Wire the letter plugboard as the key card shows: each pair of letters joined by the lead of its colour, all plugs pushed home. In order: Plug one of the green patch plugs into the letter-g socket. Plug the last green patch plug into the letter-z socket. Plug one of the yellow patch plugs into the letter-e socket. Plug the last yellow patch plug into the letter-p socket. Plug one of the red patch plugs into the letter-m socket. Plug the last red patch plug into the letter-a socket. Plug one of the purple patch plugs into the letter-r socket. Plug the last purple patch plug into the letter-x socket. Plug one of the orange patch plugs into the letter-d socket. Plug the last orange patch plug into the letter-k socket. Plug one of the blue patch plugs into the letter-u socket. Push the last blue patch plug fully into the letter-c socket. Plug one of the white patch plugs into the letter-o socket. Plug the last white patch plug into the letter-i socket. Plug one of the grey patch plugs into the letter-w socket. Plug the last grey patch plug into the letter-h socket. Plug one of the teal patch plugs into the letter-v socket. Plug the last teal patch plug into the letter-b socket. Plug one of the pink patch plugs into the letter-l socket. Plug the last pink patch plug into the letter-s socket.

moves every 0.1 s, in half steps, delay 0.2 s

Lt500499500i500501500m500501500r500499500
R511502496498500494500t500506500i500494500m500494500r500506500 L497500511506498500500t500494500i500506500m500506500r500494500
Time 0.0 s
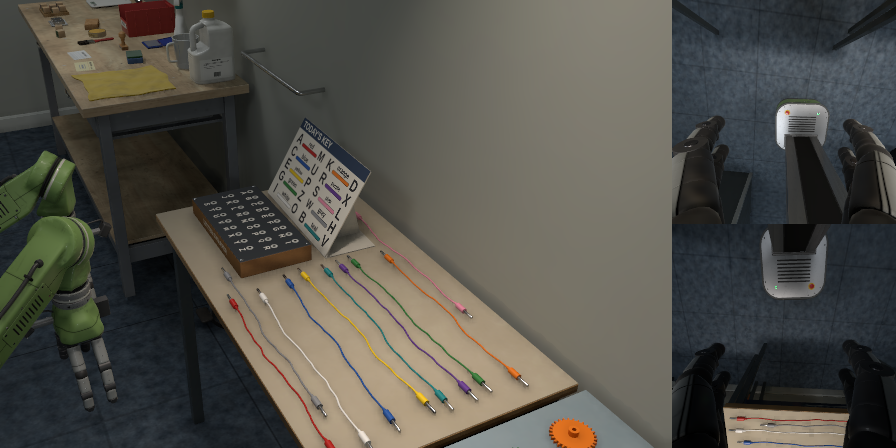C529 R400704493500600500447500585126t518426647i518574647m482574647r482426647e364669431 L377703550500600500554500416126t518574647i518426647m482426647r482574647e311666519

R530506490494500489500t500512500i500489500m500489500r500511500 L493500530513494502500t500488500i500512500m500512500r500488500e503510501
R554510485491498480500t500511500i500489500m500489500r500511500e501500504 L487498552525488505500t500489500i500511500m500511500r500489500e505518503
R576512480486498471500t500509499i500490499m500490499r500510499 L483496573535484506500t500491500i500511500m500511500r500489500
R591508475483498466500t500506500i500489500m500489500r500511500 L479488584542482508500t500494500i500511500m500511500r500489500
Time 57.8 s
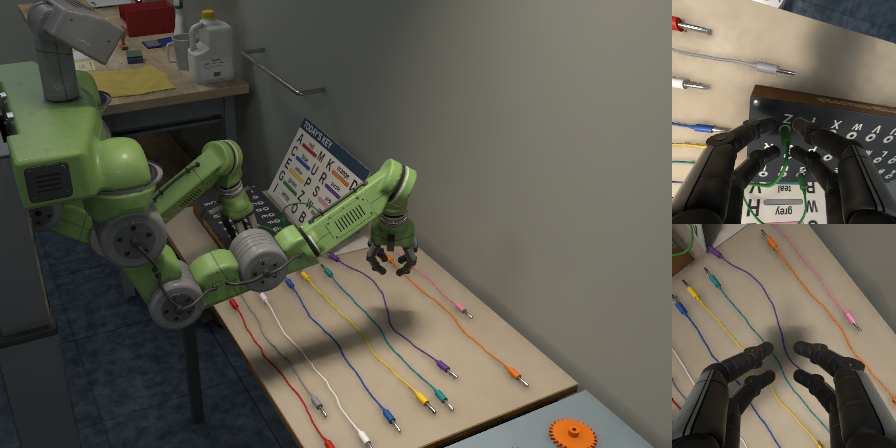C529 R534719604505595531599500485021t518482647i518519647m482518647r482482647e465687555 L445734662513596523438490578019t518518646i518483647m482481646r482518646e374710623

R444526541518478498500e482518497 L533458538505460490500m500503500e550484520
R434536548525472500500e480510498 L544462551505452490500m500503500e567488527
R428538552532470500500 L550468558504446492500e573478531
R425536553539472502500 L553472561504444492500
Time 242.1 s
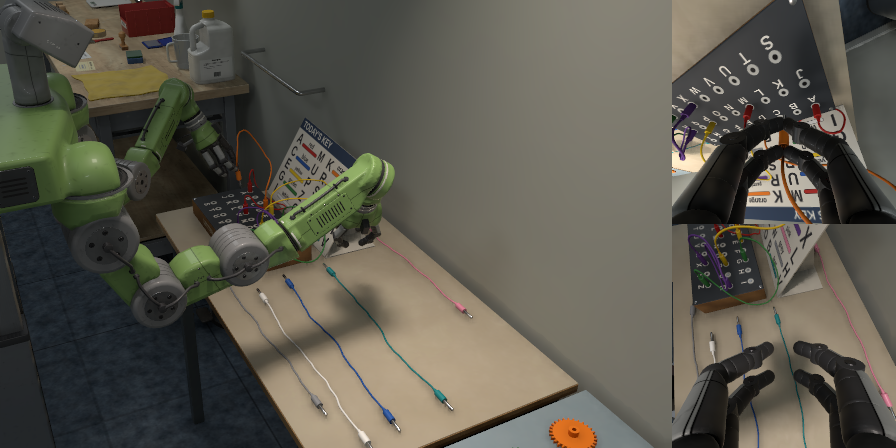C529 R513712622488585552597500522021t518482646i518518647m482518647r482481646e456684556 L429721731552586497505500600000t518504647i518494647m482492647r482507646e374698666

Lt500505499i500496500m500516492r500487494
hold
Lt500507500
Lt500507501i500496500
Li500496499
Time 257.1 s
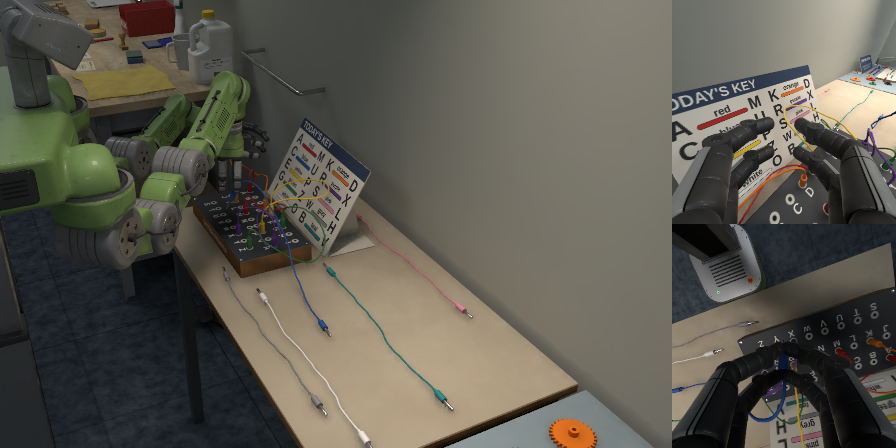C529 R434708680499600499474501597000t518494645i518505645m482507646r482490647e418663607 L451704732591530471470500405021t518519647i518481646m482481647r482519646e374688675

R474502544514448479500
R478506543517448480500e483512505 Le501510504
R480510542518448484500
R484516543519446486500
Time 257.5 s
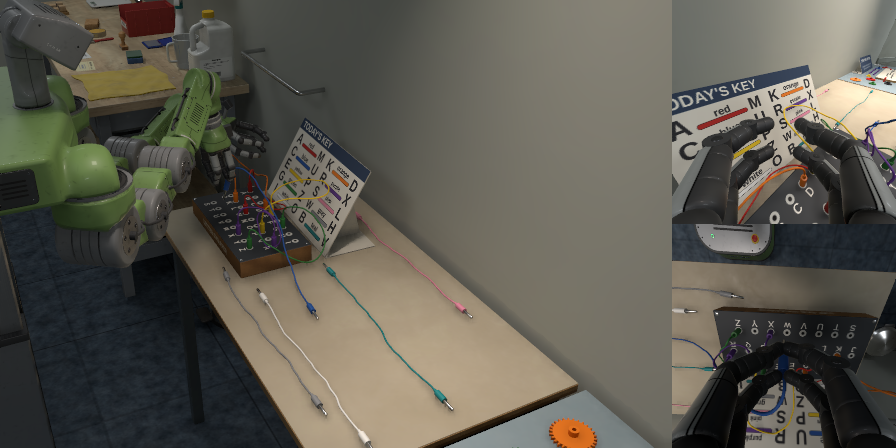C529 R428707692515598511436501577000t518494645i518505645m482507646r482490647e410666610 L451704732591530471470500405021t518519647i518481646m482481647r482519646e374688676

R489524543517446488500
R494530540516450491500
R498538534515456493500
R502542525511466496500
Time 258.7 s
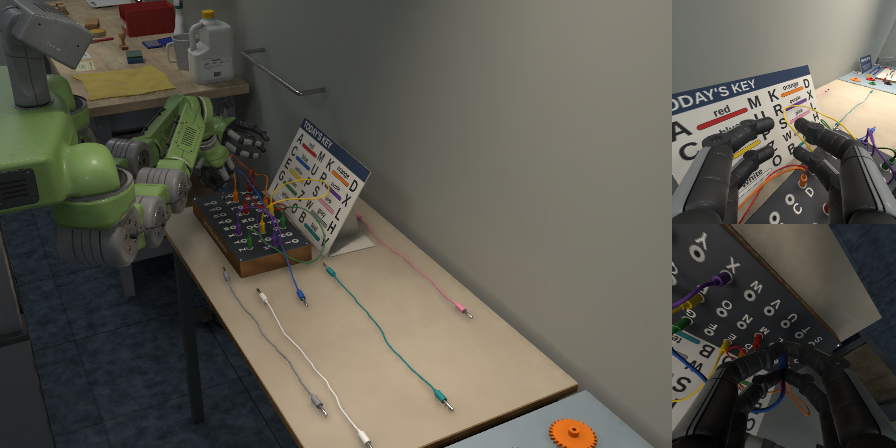C529 R425720706512593535405501531000t518494645i518505645m482507646r482490647e410677608 L451704732591530471470500405021t518519647i518481646m482481647r482519646e374689676

hold
R500498494
hold
hold
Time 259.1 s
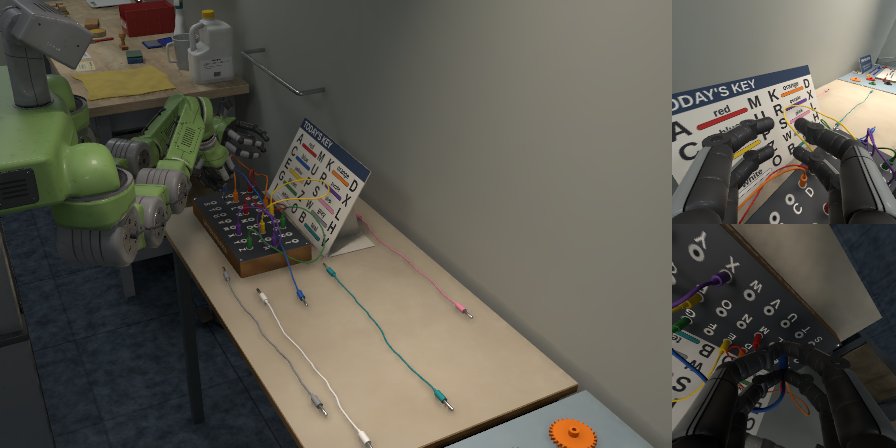C529 R425720706512593535405501531000t518494645i518505645m482507646r482490647e410678608 L451704732591530471470500405021t518519647i518481646m482481647r482519646e374689676

hold
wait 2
Rt500492501i500504500m500487494r500514494
hold
Rt500493501i500505501
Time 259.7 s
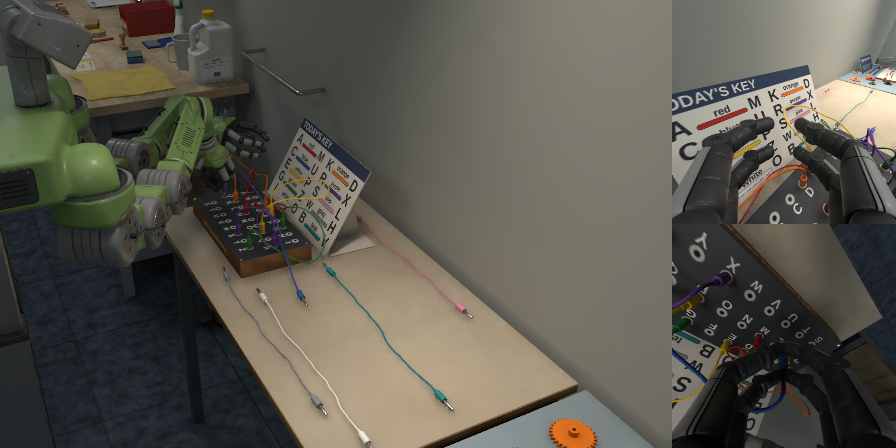C529 R425720706512593535405501531000t518494645i518505645m482507647r482490647e410678608 L451704732591530471470500405021t518519647i518481646m482481647r482519646e374689676

Ri500506502
Ri500506501
Rt500499500m500490496r500510496
hold
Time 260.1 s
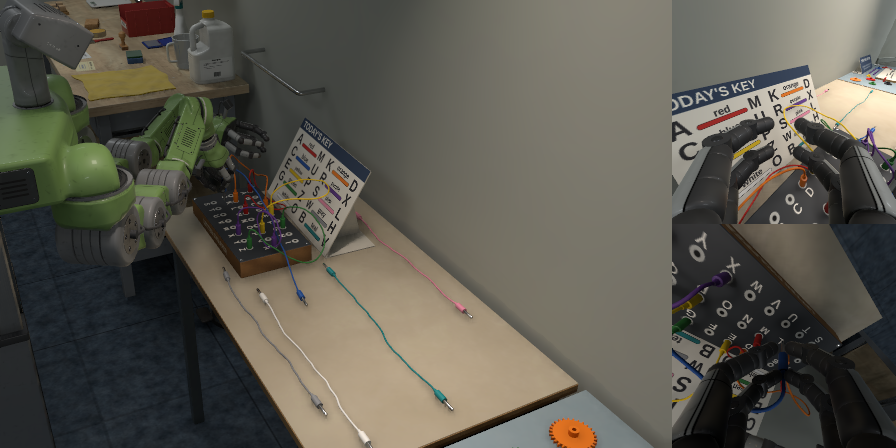C529 R425720706512593535405501531008t518486647i518511646m482507647r482490647e410678608 L451704732591530471470500405021t518519647i518481646m482481647r482519646e374689676

hold
hold
R496512493
R493528492
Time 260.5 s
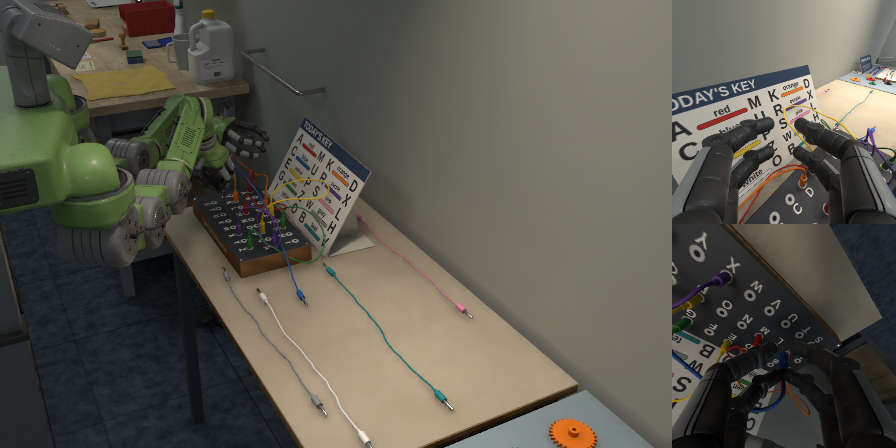C529 R425720706512593535405501531012t518485647i518514646m482507647r482490647e410678608 L451704732591530471470500405021t518519647i518481646m482481647r482519646e374689676

R491534492
R493530492502498499500
R496526493
R498524494
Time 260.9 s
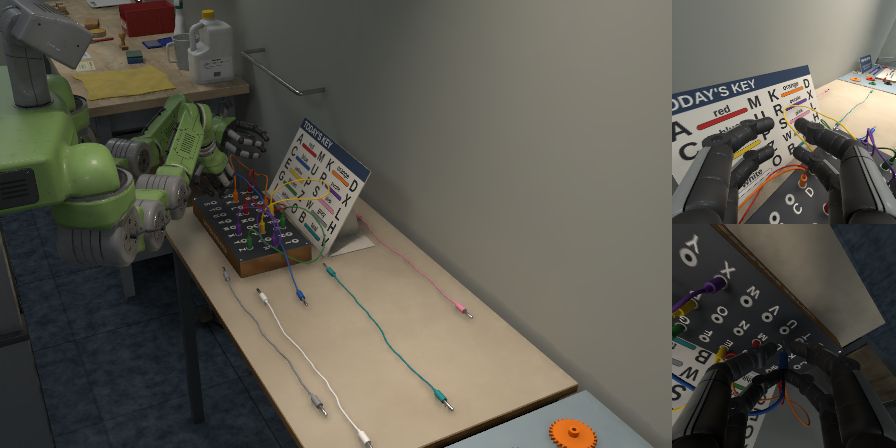C529 R424726706512593536405501531013t518485647i518514646m482507647r482490647e409683607 L451704732591530471470500405021t518519647i518481646m482481647r482519646e374689676

R499518496
R499514496
R499510496
R499510496
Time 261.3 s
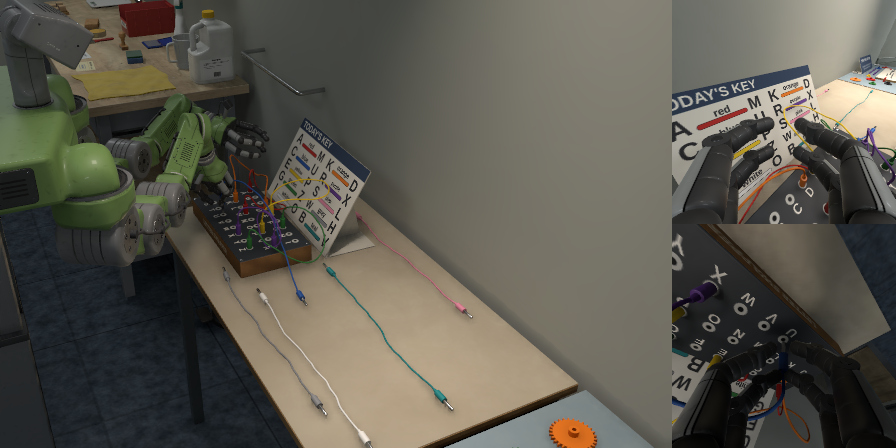C529 R424731705512593536405501530013t518485647i518514646m482507647r482490647e409685606 L451704732591530471470500405021t518519647i518481646m482481647r482519646e374689676

hold
R499500496
hold
hold
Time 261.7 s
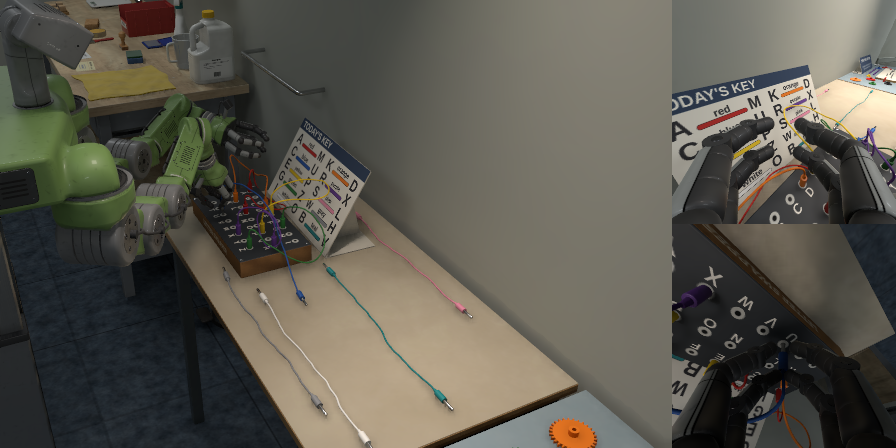C529 R424733706512592536405501530013t518485647i518514646m482507647r482490647e409685606 L451704732591530471470500405021t518519647i518481646m482481647r482519646e374689676

R499510496
R499522496
R501530496
R500536494
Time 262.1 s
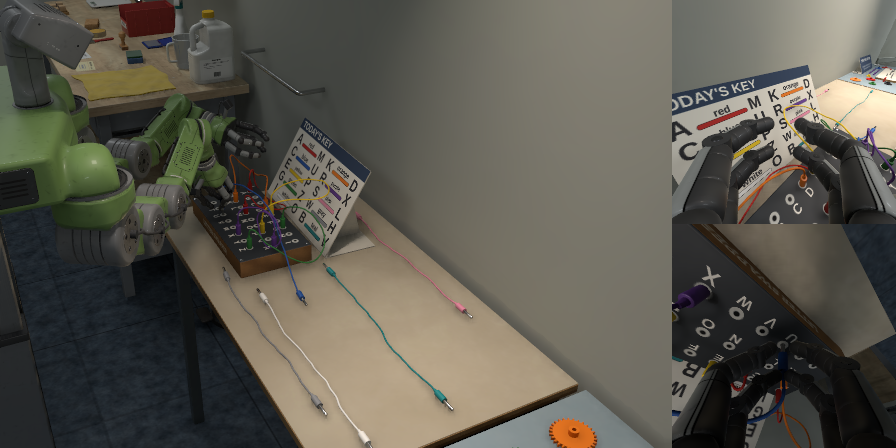C529 R424734706512592537405500530013t518485647i518514646m482507647r482490647e409686606 L451704732591530471470500405021t518519647i518481646m482481647r482519646e374689676

R501534496
R501540496
R501538496
R501538496
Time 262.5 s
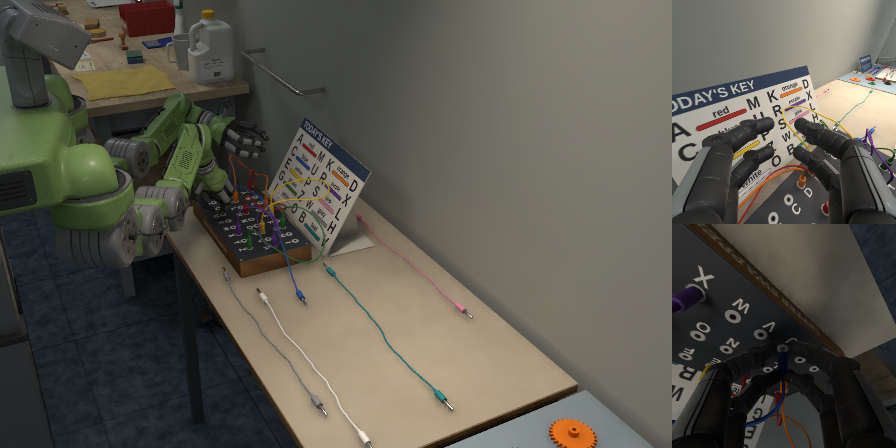C529 R424736706513591539405500530013t518485647i518514646m482507646r482489646e409686606 L451703731591530471470500405021t518519647i518481646m482481647r482519646e374689676

Rm500494498r500507498
hold
R500524494
R501512491
R501510491
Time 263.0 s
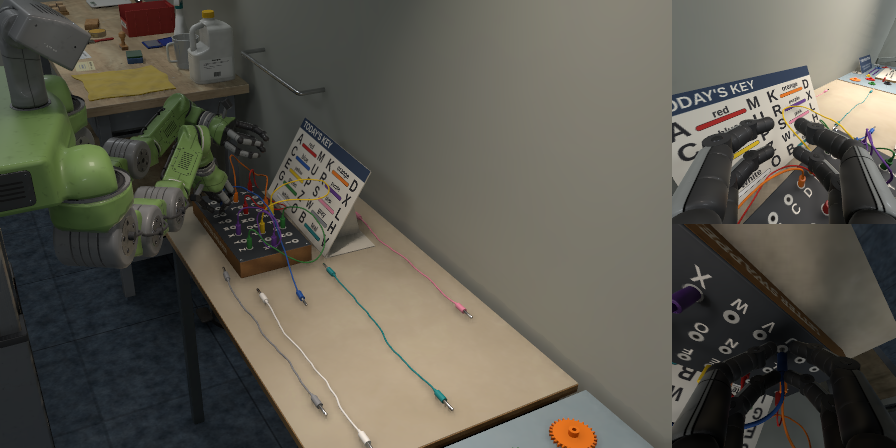C529 R424737706513591539405501531013t518485647i518514646m482507645r482488645e409687606 L451704732591530471470500405021t518519647i518481646m482481647r482519646e374689676

Rm500496499
hold
hold
R499508496498500501500
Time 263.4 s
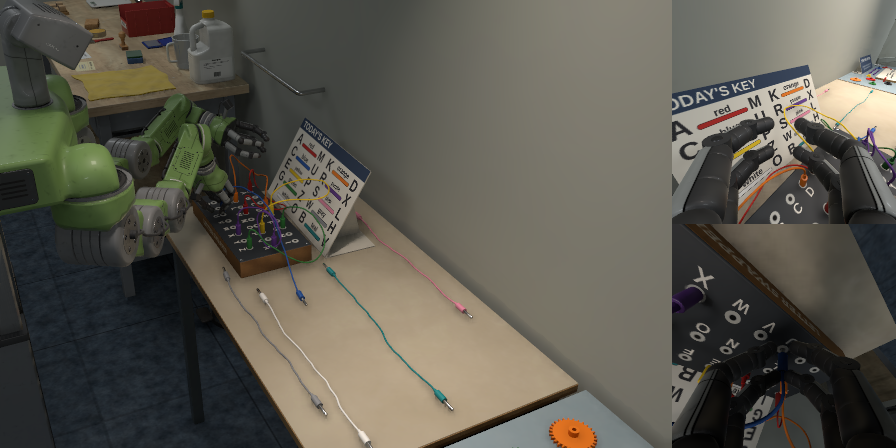C529 R424736706512592538405500530013t518485647i518514646m482507646r482489646e409687606 L451704732591530471470500405021t518519647i518481646m482481647r482519646e374689676

R499508498500500500500
R500526500r500505499
R501544502
R500550500
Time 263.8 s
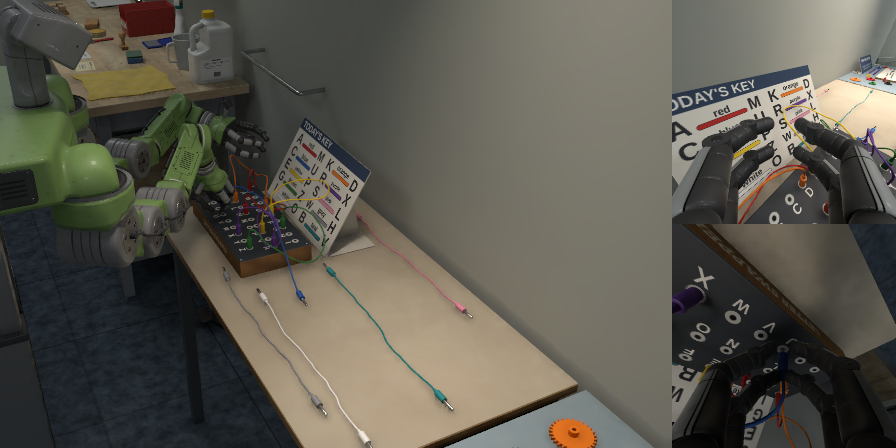C529 R424737706513591538405500531013t518485647i518514646m482507646r482489646e409687605 L451704732591530471470500405021t518519647i518481646m482481647r482519646e374689676

R501546497
hold
R500532494r500503500
Rm500498500
